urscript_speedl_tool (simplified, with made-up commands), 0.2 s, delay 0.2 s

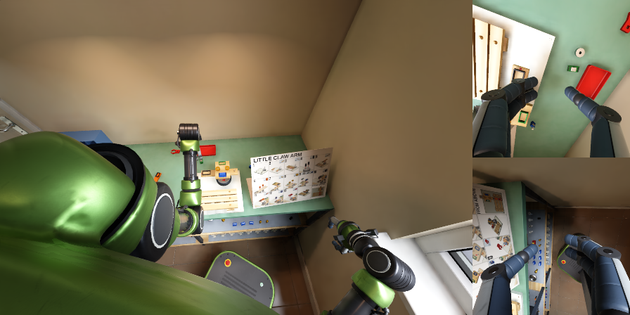R 385 673 138, 13 97 22, 21 19 -96, 41, tips 0 -30 145, 12 28 147, -12 29 147. L -212 672 544, 1 100 0, -31 0 95, 42, tips 0 30 146, 12 -29 146, -12 -29 147. Base. Camera 1655, 0 79 61, 100 0 0

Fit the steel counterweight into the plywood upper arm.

right: speedl(in_tool([-0.001, -0.001, 0.000, 0.00, 0.00, 0.00]), a=5)
right: rq_move(171)
right: set_thumb([0.000, 0.000, 0.000])
right: set_index([0.000, 0.000, 0.000])
right: set_middle([0.000, 0.000, 0.000])
left: speedl(in_tool([0.057, 0.131, 0.161, 0.05, 0.01, -0.36]), a=5)
left: rq_move(171)
left: set_thumb([0.000, 0.000, 0.000])
left: set_index([0.000, 0.000, 0.000])
left: set_middle([0.000, 0.000, 0.000])
set_base([0.000, 0.000, 0.00])
